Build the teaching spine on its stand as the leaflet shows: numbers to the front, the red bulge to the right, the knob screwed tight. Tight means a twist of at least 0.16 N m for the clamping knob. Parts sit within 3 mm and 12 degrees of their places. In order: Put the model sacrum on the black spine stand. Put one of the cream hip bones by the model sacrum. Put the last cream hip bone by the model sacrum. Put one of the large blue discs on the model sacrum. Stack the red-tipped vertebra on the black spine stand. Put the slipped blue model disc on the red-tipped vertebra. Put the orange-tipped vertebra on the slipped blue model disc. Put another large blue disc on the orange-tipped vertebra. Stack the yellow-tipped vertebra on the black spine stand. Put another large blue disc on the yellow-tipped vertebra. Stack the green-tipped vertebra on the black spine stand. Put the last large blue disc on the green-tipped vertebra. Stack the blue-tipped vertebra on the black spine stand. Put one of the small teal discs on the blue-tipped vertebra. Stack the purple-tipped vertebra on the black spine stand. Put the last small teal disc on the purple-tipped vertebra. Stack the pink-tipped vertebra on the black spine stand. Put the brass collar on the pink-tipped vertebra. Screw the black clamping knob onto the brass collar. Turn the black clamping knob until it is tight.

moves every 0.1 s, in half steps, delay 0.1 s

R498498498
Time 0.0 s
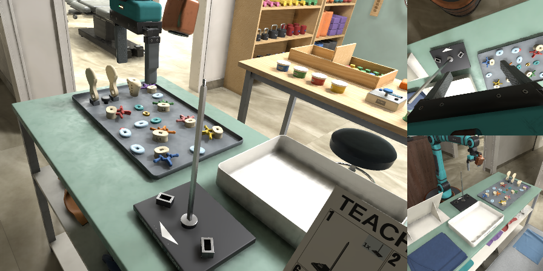C531 R471553389500600500438500579110

R501496490
R509496477
R521492453502498498500
R535490428504496496500
R550488399506494494500
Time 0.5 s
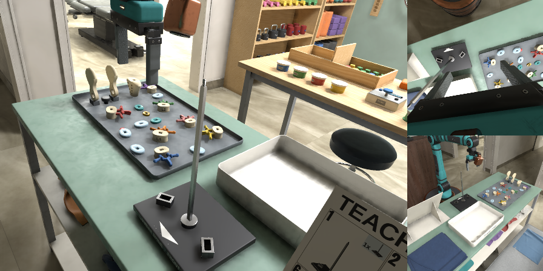C531 R472553386500600500438500578110

R562490378507492491500
R569492363509488487500
R573494359511486485500
R573494357513484483500
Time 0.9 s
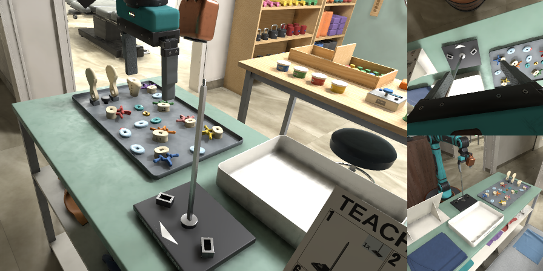C531 R482551368504600505434499575110

R573498359515482481500
R573500359517480481500
R573500359519480479500
R573500361521480481500
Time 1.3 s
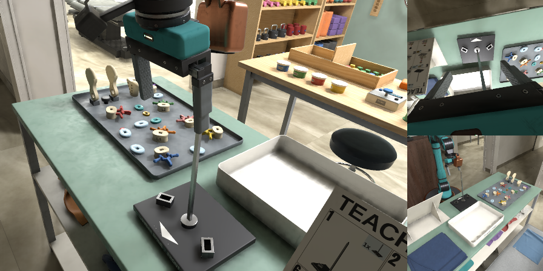C531 R495551344513598515427499568110

R573500361523480480500
R573500361523478480500
R571500361523478480500
R571498361521478483500
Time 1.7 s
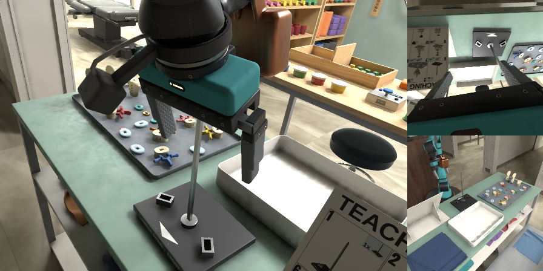C531 R507551320520593530419498558110

R571498361521480485500
R571498361521482487500
R571498359519482489500
R569498361517484491500
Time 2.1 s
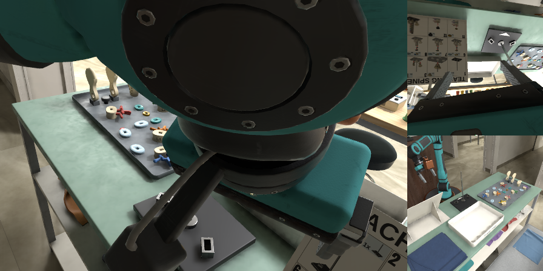C531 R520551296524586545412499547110

R567498363514486493500
R560498376512490495500
R551498390508492495500
R537498417
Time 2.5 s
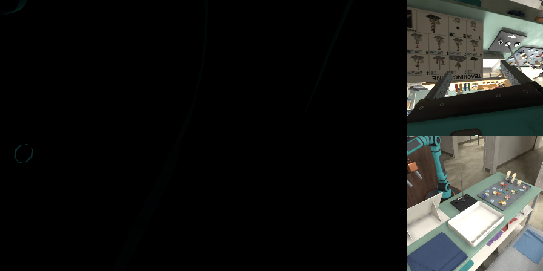C531 R532551273523580556408500539110

R525498446
R512496471
hold
R500498496500500500500
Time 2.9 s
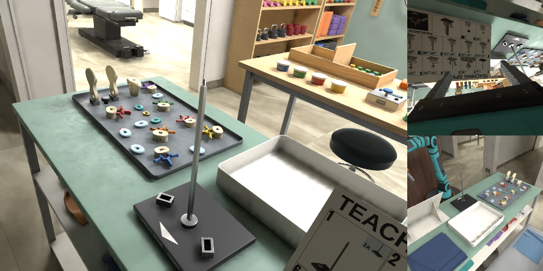C531 R537551261523578557407500538110

R498498500
hold
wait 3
R494494500
hold
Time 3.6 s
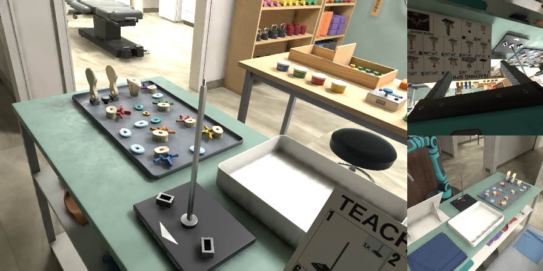C531 R537551261523578557407500538110

hold
hold
hold
R491498515
R482498531
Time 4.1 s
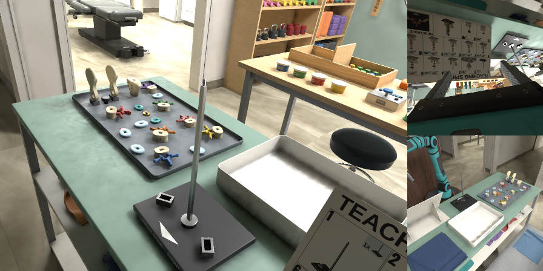C531 R537551261523579557407500538110

R464498560498498500500
R447500584496496500496
R431504609492492503500
R418506624490490503494
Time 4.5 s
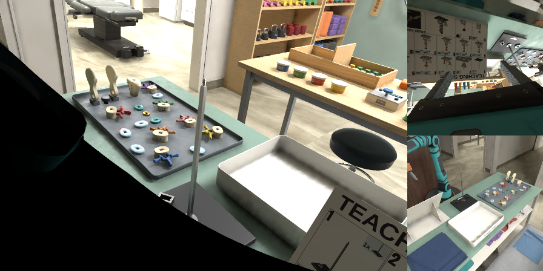C531 R533551269522579557407500537110

R410510632488488505500
R407510634488486505497
R409514636486484505500
R409514636486484505497
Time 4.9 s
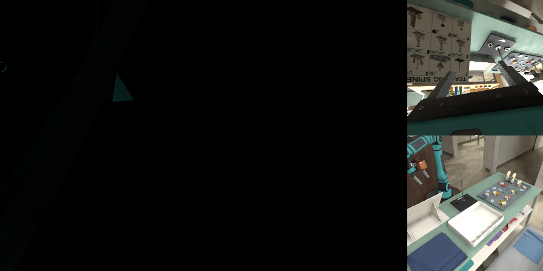C531 R519553291517583553405500531101

R411516638484484503500
R413516638484482503496
R417518640482482503500
R421518639482482503497
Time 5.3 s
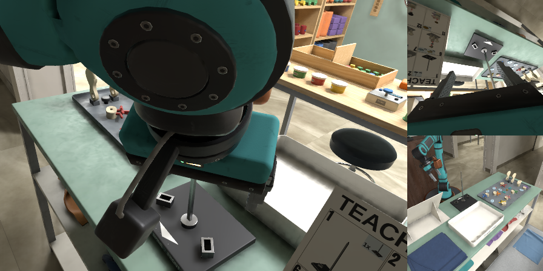C531 R504556315510588546402500521094

R423518641482482503500
R425520643484480503497
R429520645484480501500
R433522645484480501497
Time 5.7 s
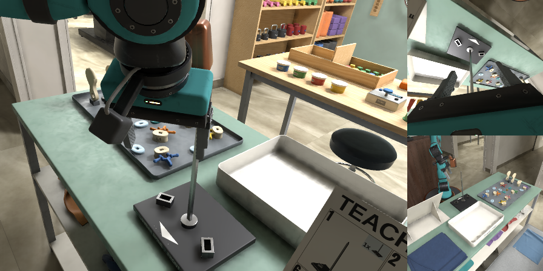C531 R491560339504593536401500510088

R435522645482480501500
R437522646482480501497
R440524648482480501500
R442524648484480499497
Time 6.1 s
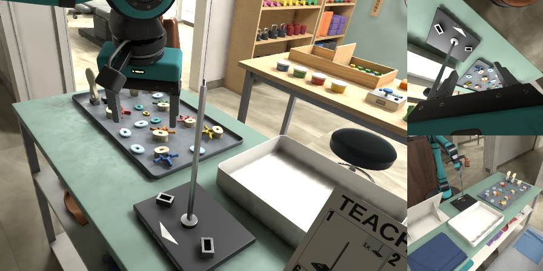C531 R480564364500597526400500499082

R444524650484480499500
R448524650484480499497
R450524652482480499500
R452524651482480497497
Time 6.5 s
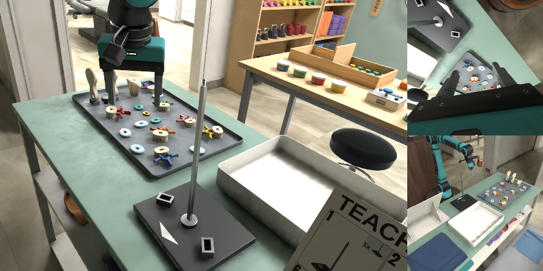C531 R470569389498599515401500487076

R452526653484480497500
R454526653484480495497
R458526653484480495500
R460526653484480495497
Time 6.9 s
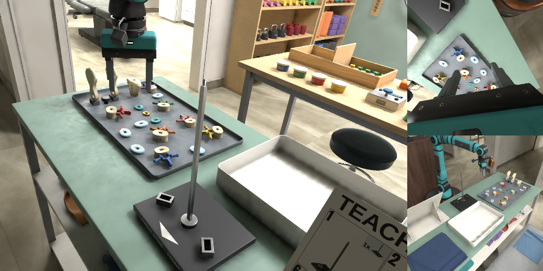C531 R463572412499600505403500476070

R460528653484480495500
R462528653484480495497
R464528653484480493500
R466528651484480493497
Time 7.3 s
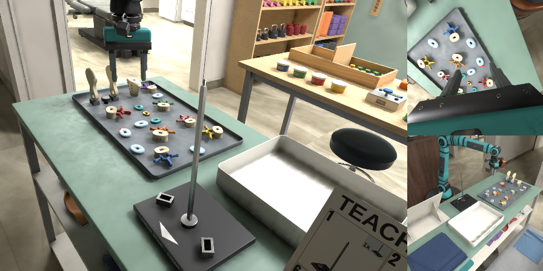C531 R455578441503600493407500463064

R468530650486480493500
R468530650486480493500
R470530652485480491500
R472532650485480491495
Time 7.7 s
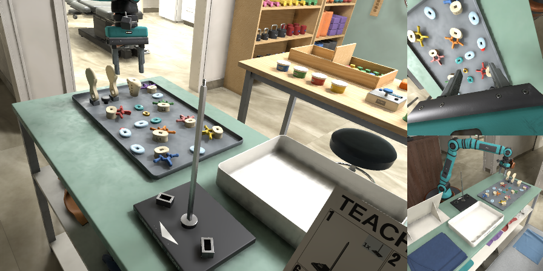C531 R450583468509598484412500453061

R474534650485480491500
R476538650485480491500
R478542648487480489500
R479546640487482491496
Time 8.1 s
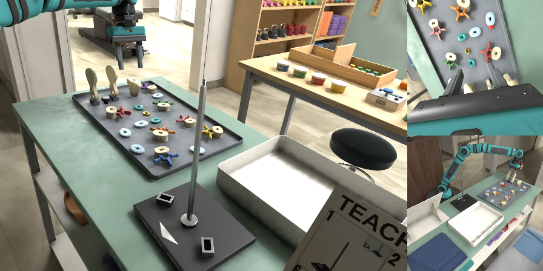C531 R445589495516596476418500442056

R482546619489484491500
R488544597491488493500
R492534565496490494500
R496522538
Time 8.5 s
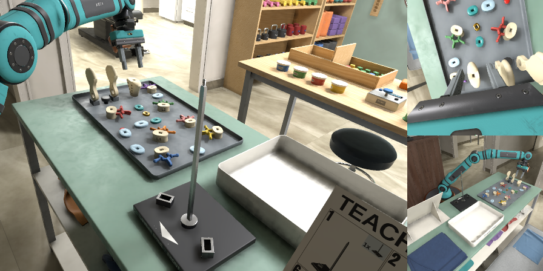C531 R442598517524593471424499435052

R499510514
R500502504
hold
hold
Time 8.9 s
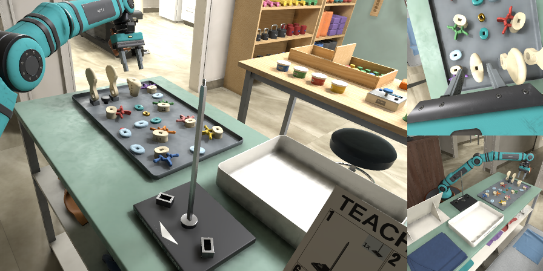C531 R441601522526592471426500433052

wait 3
R502496496
R502496494
hold
hold
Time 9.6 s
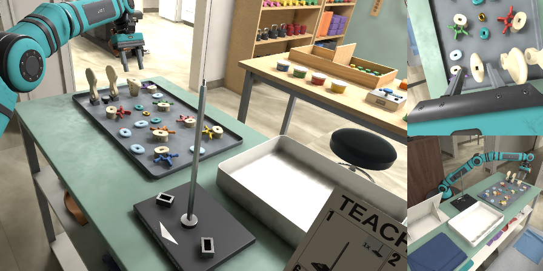C531 R442601522526592471426500433052

hold
R500506496
R500516494
R500530494
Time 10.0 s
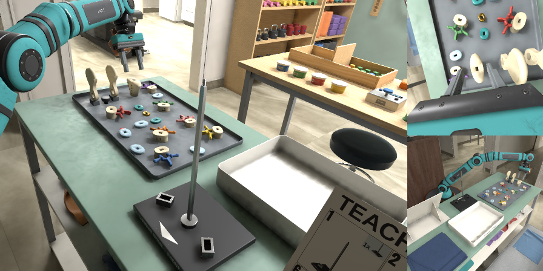C531 R442602522526592471426500433052

R500540494
R500546496
R500546496
R500536496
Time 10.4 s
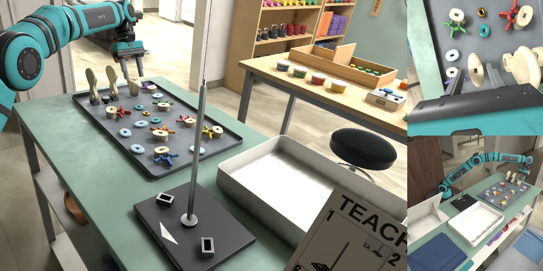C531 R442609521526592471426500433052

R500524498
R500510498500500500500
R500502498
hold
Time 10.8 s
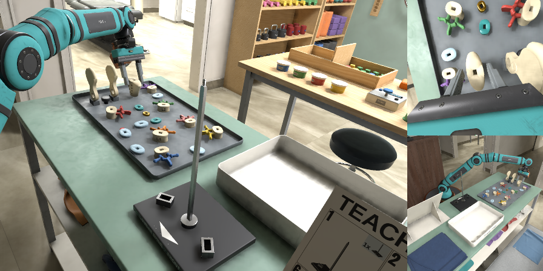C531 R442614521526592471426500433052

R500496496500500500460
R500496498500500500460
R500496498500500500460
R500496498500500500490
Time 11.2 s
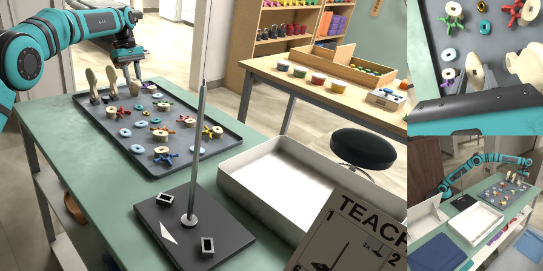C531 R442614521526592471426500433035

R498496496500500500490
R498496496500500500490
hold
R500496498
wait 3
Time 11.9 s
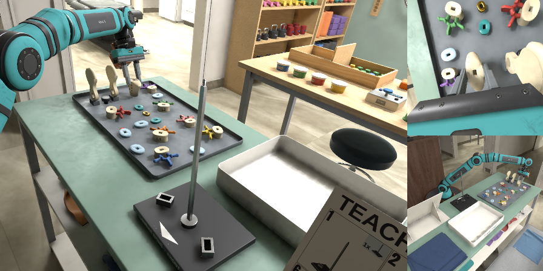C531 R442614521526592471426499433035

hold
R500490498
R500480498
R500464496
R502448494
R505428482
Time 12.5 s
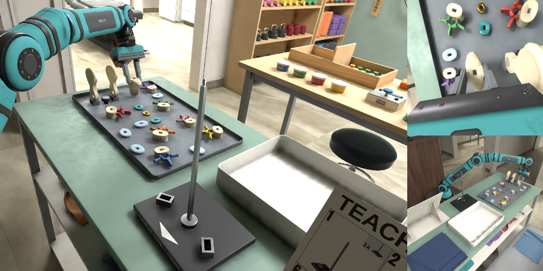C531 R442612521526592471426499433035

R512414467
R522406440
R531408416
R541414393500502500500
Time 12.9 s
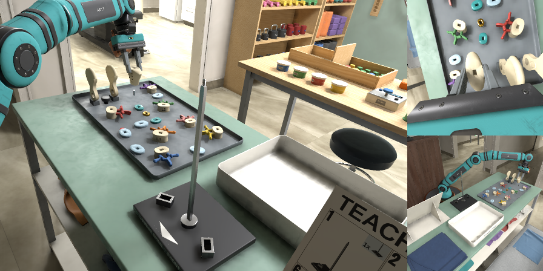C531 R443599517526592471426500433035

R544418379
R550426368502502500500
R551430364
R551432364
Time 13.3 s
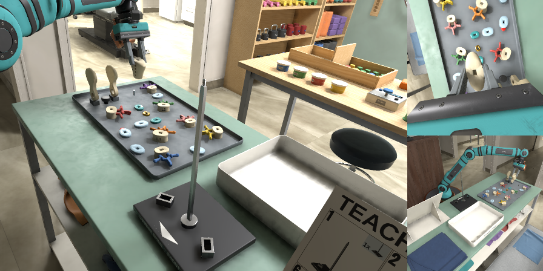C531 R451586498526592471425500433035

R551432364500502500500
R551434364
R551434364
R551434362500502498500
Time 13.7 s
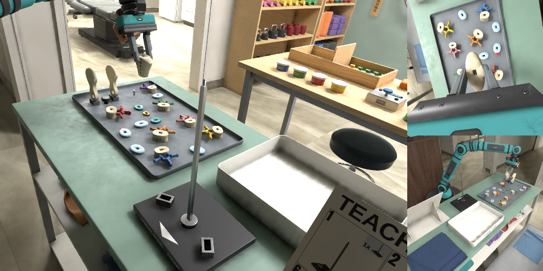C531 R460575475526592471425500434035

R551432362
R551432362
R551432364500502500500
R551434364
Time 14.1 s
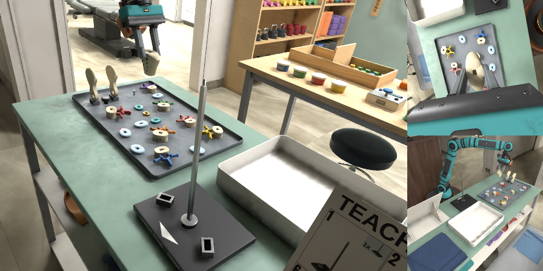C531 R469564451526592471424501435035

R551434364
R551434364500502498500
R551432364
R551432364
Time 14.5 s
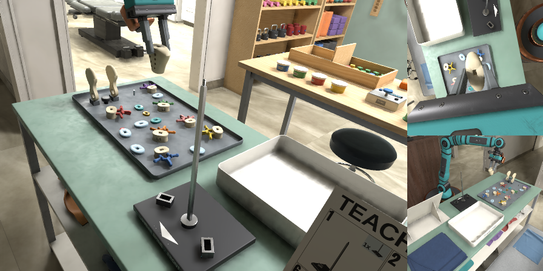C531 R478553428525592471424501435035

R551432362
R551432362498502500500
R553434362
R553436364
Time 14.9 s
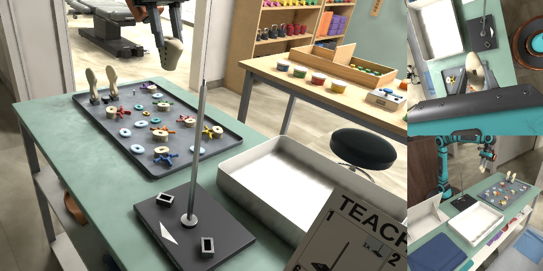C531 R486542405526592471423501436035

R553438364500502498500
R551442364
R551448366
R546460379
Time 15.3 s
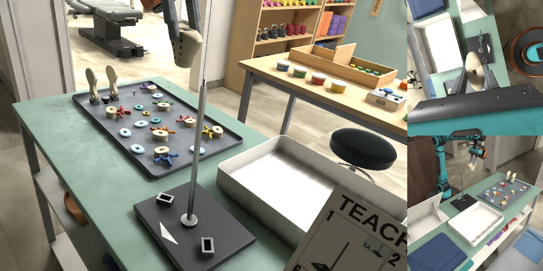C531 R495532382525592471423501437035

R539470397
R527484428
R517492453
hold
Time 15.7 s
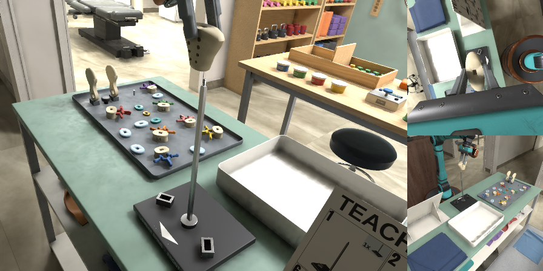C531 R503527363525592471423502437035

hold
R500498498
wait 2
R498496498
hold
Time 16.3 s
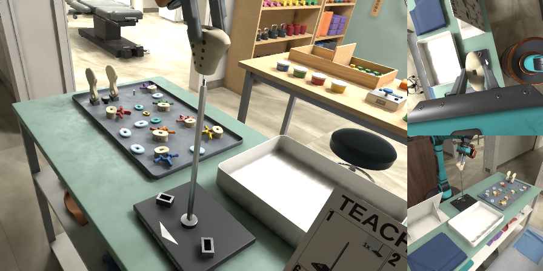C531 R504527361526592471423501437035

hold
R496498500
R496498500
hold
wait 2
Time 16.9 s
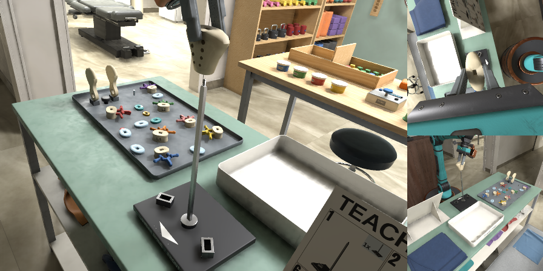C531 R504527361526592471423501437035

R498498500
R500502500
R500508500
R500516500
R498526500
R498532500
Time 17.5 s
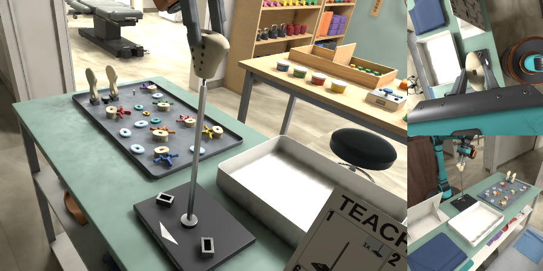C531 R504529361526592471423501437035

R498538500
R498542500
R498558500
R498576500
